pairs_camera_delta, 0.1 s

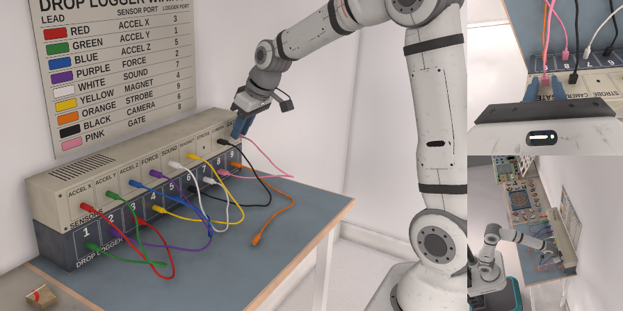R 15 -61 1140, -34 74 58, -58 32 -74, 27. Camera 1340, 0 -92 -39

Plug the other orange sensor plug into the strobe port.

position x=+14 y=-12 z=-17 rotation rx=+0.0 ry=-3.7 rz=-1.6 grip=-4
